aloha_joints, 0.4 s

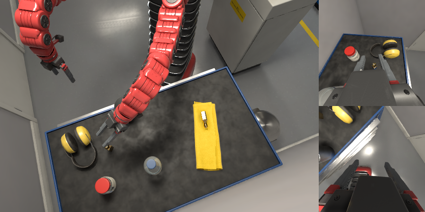R joints 49 32 -31 4 4 -34 16, 698 -193 197, 10 0 -99, -4 -100 0, 80. L joints -8 24 11 10 39 -24 -40, 874 106 209, 65 -40 -64, -53 -85 0, 40. Torso joints 777. Camera 911 393 996, -30 -17 -94, -41 91 -3
[-0.146, 0.415, 0.184, 0.168, 0.680, -0.417, -0.706, 0.50, 0.859, 0.557, -0.543, 0.071, 0.062, -0.599, 0.284, 1.00, 0.777]

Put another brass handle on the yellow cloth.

[-0.158, 0.417, 0.192, 0.165, 0.686, -0.416, -0.713, 0.50, 0.857, 0.562, -0.541, 0.067, 0.074, -0.596, 0.285, 1.00, 0.735]
